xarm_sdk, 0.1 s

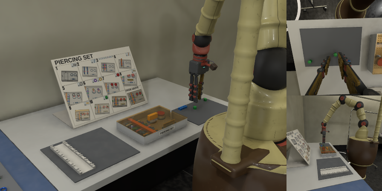R 538 -242 63, 0 1 -100, -15 99 1, 30. Base. Camera -428 726 605, 77 -52 -37, -56 -83 2
arm.set_servo_cartesian([538.5, -241.7, 63.5, 179.7, 0.1, -171.4])
arm.set_gripper_position(191)
base.move(0.0, 0.0, 0.0)

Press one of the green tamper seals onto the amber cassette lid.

arm.set_servo_cartesian([537.9, -242.1, 55.8, 180.0, 0.1, -171.6])
